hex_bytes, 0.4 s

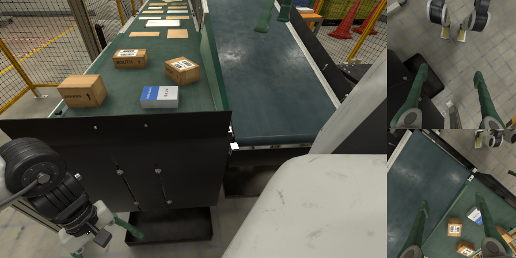R 206 111 516, 0 100 0, -66 0 -75, 124. L -202 563 102, 29 92 -25, -66 0 -75, 124. Camera 1212, 0 69 72, 100 0 0

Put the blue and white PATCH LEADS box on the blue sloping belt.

68E8BE9057F97DB70C000800800800800800800000
